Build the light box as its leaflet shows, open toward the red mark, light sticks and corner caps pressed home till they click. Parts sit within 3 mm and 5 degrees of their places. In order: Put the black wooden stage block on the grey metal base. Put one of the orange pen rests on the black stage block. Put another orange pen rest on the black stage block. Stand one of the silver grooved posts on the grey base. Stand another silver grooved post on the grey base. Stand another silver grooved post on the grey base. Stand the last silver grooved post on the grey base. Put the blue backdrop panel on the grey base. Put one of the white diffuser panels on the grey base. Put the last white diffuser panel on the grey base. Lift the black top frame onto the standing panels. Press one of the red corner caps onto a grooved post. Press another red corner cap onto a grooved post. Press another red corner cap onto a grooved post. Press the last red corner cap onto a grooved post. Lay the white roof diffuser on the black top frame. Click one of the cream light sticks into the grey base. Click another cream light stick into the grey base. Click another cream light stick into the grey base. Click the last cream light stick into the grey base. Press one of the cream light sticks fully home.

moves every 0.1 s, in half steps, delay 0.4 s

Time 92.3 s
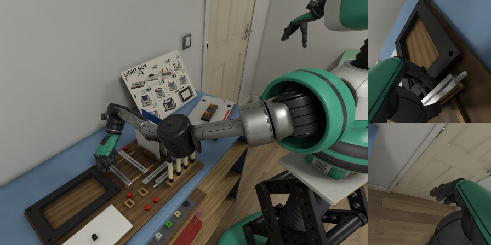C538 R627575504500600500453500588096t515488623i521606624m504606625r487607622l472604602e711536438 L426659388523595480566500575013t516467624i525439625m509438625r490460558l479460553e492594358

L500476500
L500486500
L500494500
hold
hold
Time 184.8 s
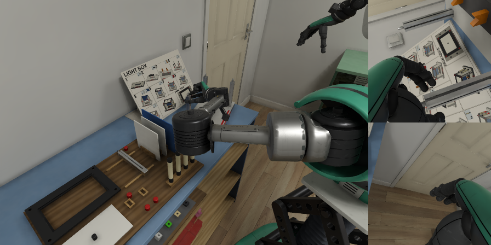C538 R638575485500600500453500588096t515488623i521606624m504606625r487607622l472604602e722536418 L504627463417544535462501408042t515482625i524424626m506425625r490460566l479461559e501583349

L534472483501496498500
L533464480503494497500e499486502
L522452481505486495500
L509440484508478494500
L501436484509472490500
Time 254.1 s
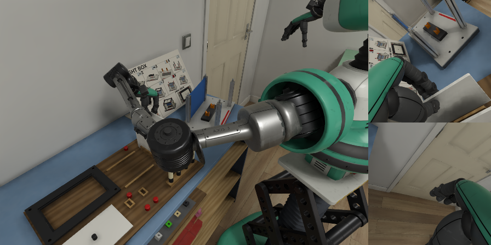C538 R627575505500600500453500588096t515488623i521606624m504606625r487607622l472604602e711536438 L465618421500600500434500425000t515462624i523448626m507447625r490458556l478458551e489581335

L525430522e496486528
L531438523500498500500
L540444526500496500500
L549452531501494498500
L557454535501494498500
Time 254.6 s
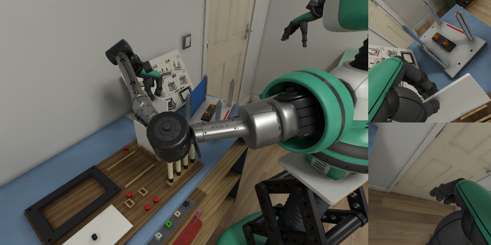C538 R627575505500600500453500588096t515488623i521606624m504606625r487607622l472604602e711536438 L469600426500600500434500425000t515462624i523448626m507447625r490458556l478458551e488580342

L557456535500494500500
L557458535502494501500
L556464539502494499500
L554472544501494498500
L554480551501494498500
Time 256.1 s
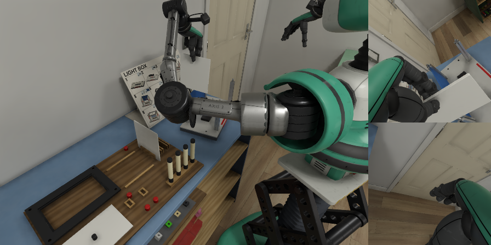C538 R627575505500600500453500588096t515488623i521606624m504606625r487607622l472604602e711537438 L510577461502600501447502415000t515462624i523448626m507447625r490458556l478458551e491576373

L549500562502494501500e528484548
L546500563502496501500
L546502565502496499500
L546506565
L544506565500498500500
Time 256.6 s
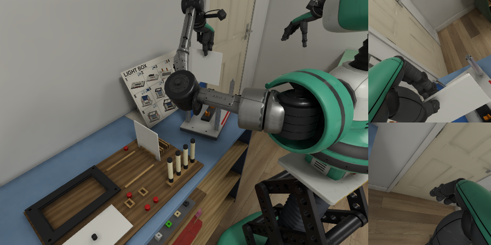C538 R627575505500600500453500588096t515488623i521606624m504606625r487607622l472604602e711537438 L523577478502600502453503412000t515462624i523448626m507447625r490458556l478458551e498574387

L540504563502498501500
L537504559502498501500
L532506549502498501500
L524508538
L514512523502498501500
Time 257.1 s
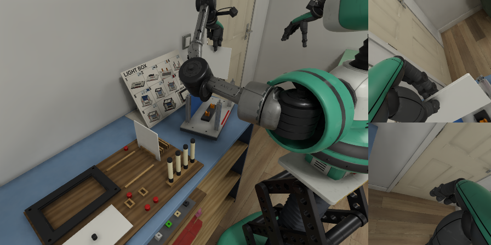C538 R627575505500600500453500588096t515488623i521606624m504606625r487607622l472604602e711536438 L536578495503600502455503411000t515462624i523448626m507447625r490458556l478458551e509570401

L507512510
L501510504
L500506500
hold
Li499507498r500499500
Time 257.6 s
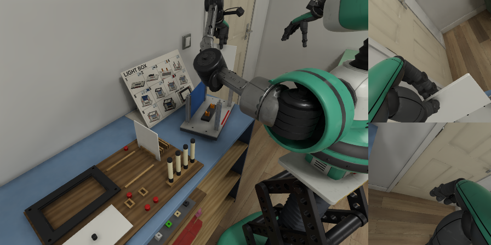C538 R628575505500600500453500588096t515488623i521606624m504606625r487607622l472604602e711536438 L544581507502600503457504410000t515462624i523448626m507447625r490458556l478458551e519568410

hold
hold
hold
L500500500
L498500501502500499500
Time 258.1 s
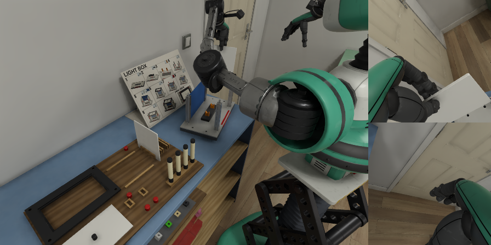C538 R627575505500600500453500588096t515488623i521606624m504606625r487607622l472604602e711536438 L544582508502600503457504410000t515462624i524447626m507447625r490457556l478458551e519569410

L497502503
L498502501502500499500
L500504500
L500506500
L502508501
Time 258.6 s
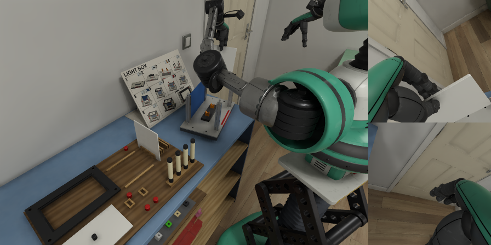C538 R627575505500600500453500588096t515488623i521606624m504606625r487607622l472604602e711536438 L544583508503600504457505410000t515462624i524448626m507447625r490457556l478458551e519569409

L502510501
L501510498
L501510498
L500508500
L500506500
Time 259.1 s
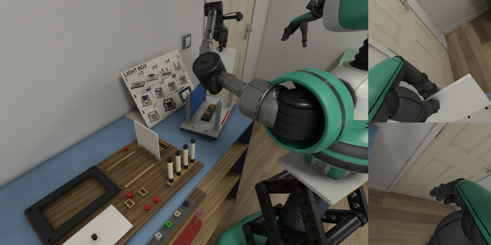C538 R627575505500600500453500588096t515488623i521606624m504606625r487607622l472604602e711536438 L544584508503600505457506410000t515462624i524448626m507447625r490457556l478458551e518570409

L500504500
L500504500
hold
L500500500
hold
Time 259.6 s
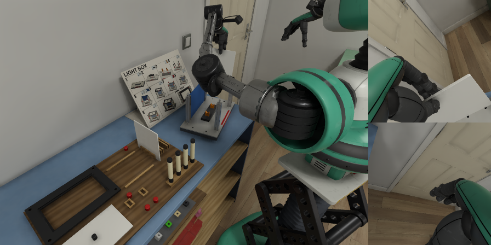C538 R627575505500600500453500588096t515488623i521606624m504606625r487607622l472604602e711536438 L544587508503600505457506410000t515462624i524448626m507447625r490457556l478458551e518572409

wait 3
L502498501501498498500
hold
L502500501
L502500501500498500500
hold
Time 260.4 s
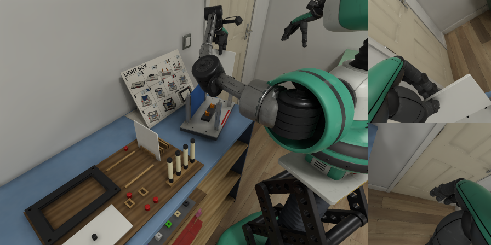C538 R627575505500600500453500588096t515488623i521606624m504606625r487607622l472604602e711536438 L544588509503600505457506410000t515462624i524448626m507447625r490457556l478458551e518572409

L500498500
Lt503485495i498507497
hold
hold
hold
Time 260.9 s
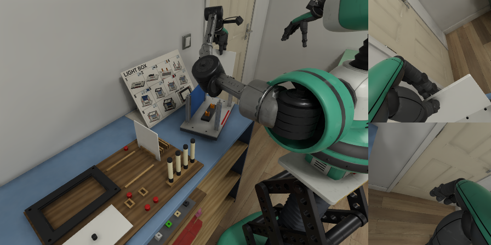C538 R627575505500600500453500588096t515488623i521606624m504606625r487607622l472604602e711536438 L544588509504600505459507409000t515462624i524448626m507447625r490457556l478458551e518573409

L500500500
L501504498
L501506498
L501508498
L501506498
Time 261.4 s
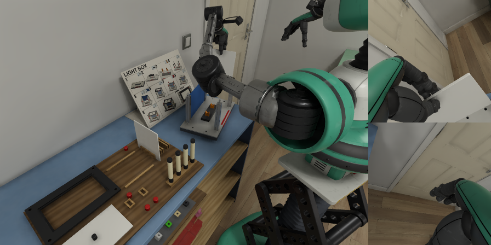C538 R627575505500600500453500588096t515488623i521606624m504606625r487607622l472604602e711536438 L544588509504600505459507409000t516461624i524447626m507447625r490457556l478458551e518573409

L501504498
L500502500
hold
hold
hold
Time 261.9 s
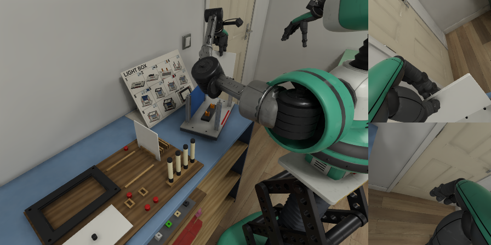C538 R627575505500600500453500588096t515488623i521606624m504606625r487607622l472604602e711536438 L544590509504600505459507409000t516461624i524448626m507447626r490457556l478458551e517574408

L501500498
hold
L500506500
L500512500
L498518499e493504496
L496520499
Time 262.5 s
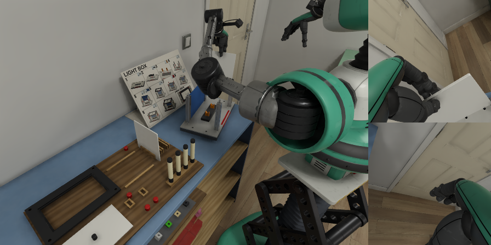C538 R627575505500600500453500588096t515488623i521606624m504606625r487607622l472604602e711536438 L544590509504600505459507409000t516461624i524448626m507447626r490457556l478458551e517574408

L496522499
L501522498
L501522498
L501522498
L500520500
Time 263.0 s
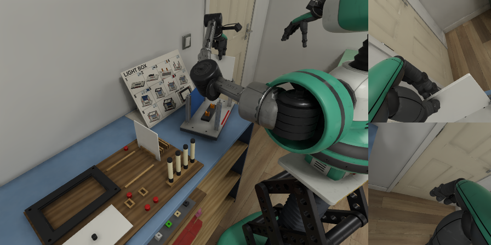C538 R627575505500600500453500588096t515488623i521606624m504606625r487607622l472604602e711537438 L544595509504600505459507409000t516461624i524448626m507447626r490457556l478458551e516576408

L498520499
L499518498
L499516498
L501510498
L501504498
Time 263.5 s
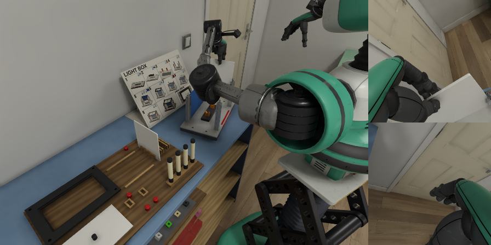C538 R628575505500600500453500588096t515488623i521606624m504606625r487607622l472604602e711537438 L544601509504600505459507409000t516461624i524448626m507447626r490457556l478458551e515579407

hold
hold
L500500500
L500504500
L502512501
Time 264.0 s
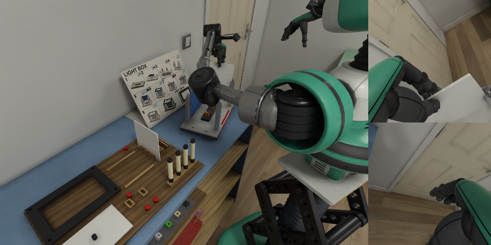C538 R627575505500600500453500588096t515488623i521606624m504606625r487607622l472604602e711537438 L544604508504600505459507409000t516461624i524448626m507447626r490457556l478458551e515581406

L502522501
L501528498
L501532498
L501532498
L500532500
L500534500
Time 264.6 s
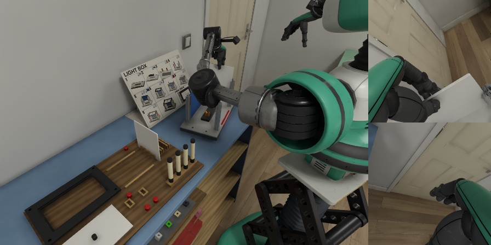C538 R628575505500600500453500588096t515488623i521606624m504606625r487607622l472604602e711537438 L544608509504600505459507409000t516461624i524448626m507447626r490457556l478458551e515582406

L500534500
L500534500
L500534500
L501530498
L501526498
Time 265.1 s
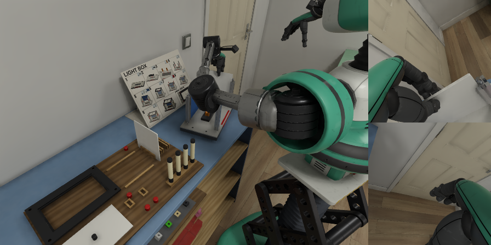C538 R627575505500600500453500588096t515488623i521606624m504606625r487607622l472604602e711537438 L544617508504600505459507409000t516461624i524448626m507447625r490457556l478458551e515587404

L500518500t501486495m499506498
L500508500
hold
hold
L501502498
